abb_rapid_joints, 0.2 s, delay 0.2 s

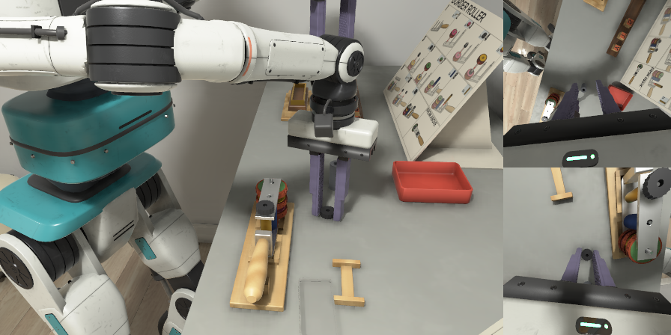R joints 94 -6 -107 68 -80 75 -21, 464 81 834, 0 0 -100, -100 -5 0, 26. L joints 110 54 -87 111 -72 104 23, 399 240 1039, 0 0 -100, 60 80 0, 42. Torso joints 328. Base. Camera 665 -502 1272, -44 74 -50, 87 49 -4
T_ROB_R: MoveAbsJ [93.8,-5.8,-107.3,68.3,-79.5,74.9,-20.7], vmax, fine, tool0;
T_ROB_R: g_MoveTo 26.1;
T_ROB_L: MoveAbsJ [110.0,54.0,-86.6,111.1,-71.7,103.7,22.9], vmax, fine, tool0;
T_ROB_L: g_MoveTo 42.2;
Set_torso [327.6];
Set_base [0.0,0.0,0.0];

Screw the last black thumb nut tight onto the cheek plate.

T_ROB_R: MoveAbsJ [95.3,-5.4,-105.6,69.1,-78.9,76.8,-28.9], vmax, fine, tool0;
T_ROB_R: g_MoveTo 21.5;
Set_base [-0.2,0.0,0.0];
